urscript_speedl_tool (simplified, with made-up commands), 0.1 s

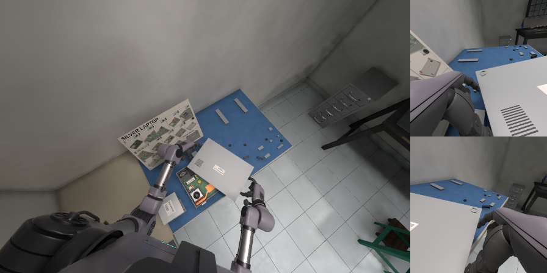R 238 852 18, -36 89 27, 65 2 76, 57, tips 15 -3 124, 25 94 125, 5 44 74, -11 40 66, -27 38 60. L -61 852 221, 38 89 -24, -49 -3 -87, 57, tips 15 2 124, 25 -95 126, 5 -44 74, -11 -40 66, -27 -38 59. Base. Head 19 69. Camera 1710, 0 93 36, 100 0 0

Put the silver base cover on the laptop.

right: speedl(in_tool([0.000, 0.000, 0.000, 0.00, 0.00, 0.00]), a=5)
right: rq_move(104)
right: set_thumb([0.000, 0.000, 0.000])
right: set_index([0.000, 0.000, 0.000])
right: set_middle([0.000, 0.000, 0.000])
right: set_ring([0.000, 0.000, 0.000])
right: set_little([0.000, 0.000, 0.000])
left: speedl(in_tool([0.000, 0.000, 0.000, 0.00, 0.00, 0.00]), a=5)
left: rq_move(105)
left: set_thumb([0.000, 0.000, 0.000])
left: set_index([0.000, 0.000, 0.000])
left: set_middle([0.000, 0.000, 0.000])
left: set_ring([0.000, 0.000, 0.000])
left: set_little([0.000, 0.000, 0.000])
set_base([-0.003, -0.035, 0.12])
set_head([0.00, 0.00])
